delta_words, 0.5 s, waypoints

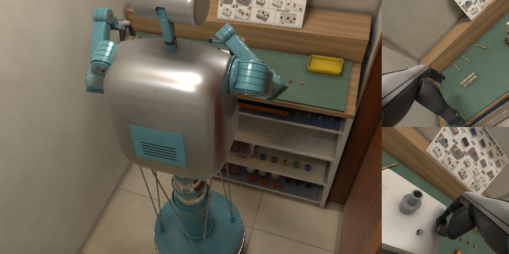R 101 1050 1335, 1 100 1, 55 -1 83, 12, tips 15 28 124, 15 64 126, 6 45 62. L -402 992 1455, 0 100 0, -32 0 -95, 96, tips 15 12 123, 21 -106 124, 4 -106 125. Base. Camera 1984, -8 74 66, 99 10 0

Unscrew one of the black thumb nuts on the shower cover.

R right 1 ccw 23 close 12t501511497i501487496m500500500 L right 0
